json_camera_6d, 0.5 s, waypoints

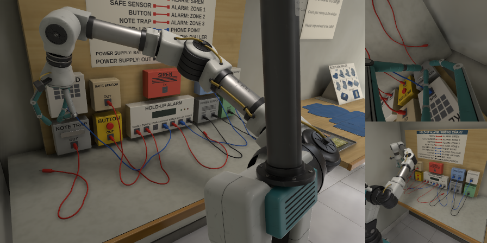R -386 2 761, -32 77 55, -73 -57 37, 23, tips 0 -19 167, 15 9 199, -15 8 200. Base. Camera 495, 5 -92 -39
{"arm": {"position": [-0.386, 0.002, 0.761], "rotation": [-0.602, 0.285, -0.746, -0.732, -0.570, 0.373], "gripper": 0.023, "thumb": [0.000, -0.019, 0.167], "index": [0.015, 0.009, 0.199], "middle": [-0.015, 0.008, 0.200]}, "base": [0.000, 0.000, 0.000]}

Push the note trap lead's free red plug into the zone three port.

{"arm": {"position": [-0.426, 0.098, 0.801], "rotation": [-0.219, 0.370, -0.903, -0.899, -0.435, 0.040], "gripper": 0.023, "thumb": [0.000, -0.019, 0.167], "index": [0.015, 0.009, 0.199], "middle": [-0.014, 0.008, 0.199]}, "base": [0.000, 0.000, 0.000]}
